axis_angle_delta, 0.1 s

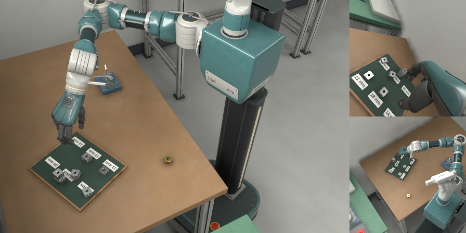R 531 -205 141, 3 -7 -100, 92 39 1, 51, tips 15 14 124, 24 79 126, 7 80 125, -10 41 66, -21 39 59. Base. Camera 824 502 975, -49 -47 -73, -71 71 1

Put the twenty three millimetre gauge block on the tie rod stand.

position: 3.6 2.9 -2.7; rotation: -0.10 -0.09 0.99 4.8; gripper: 5.1; thumb: 0.0 0.0 0.0; index: 0.0 0.0 0.0; middle: 0.0 0.0 0.0; ring: 0.0 0.0 0.0; little: 0.0 0.0 0.0
